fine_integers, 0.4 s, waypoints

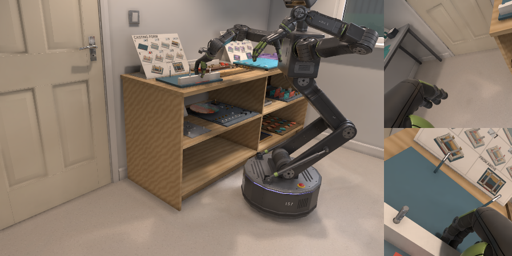R 589 -16 876, 1 -2 -100, 68 -73 2, 18, tips 15 34 124, 24 67 125, 7 67 125, -9 40 60, -21 38 54. L 283 432 1056, 0 0 -100, -100 0 0, 96, tips 15 12 123, 21 -106 124, 4 -106 125, -13 -107 122, -28 -104 102. Base. Camera 570 1826 1254, 3 -93 -37, -100 -5 3
58931,-1556,87565,29014,11493,48,1830,1527,3358,12351,2425,6663,12508,732,6712,12476,-946,3987,5956,-2101,3807,5431,28331,43242,105645,-22197,22219,58,9600,1506,1203,12307,2108,-10569,12422,401,-10622,12529,-1251,-10690,12154,-2810,-10438,10221,0,0,0

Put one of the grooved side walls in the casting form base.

58897,-1505,87583,28966,11479,-35,3551,1512,2182,12383,2446,7418,12526,692,7469,12501,-948,3992,6157,-2084,3812,5484,28310,43190,105674,-22228,22230,0,9600,1506,1203,12307,2108,-10569,12422,401,-10622,12529,-1251,-10690,12154,-2810,-10438,10221,0,0,0
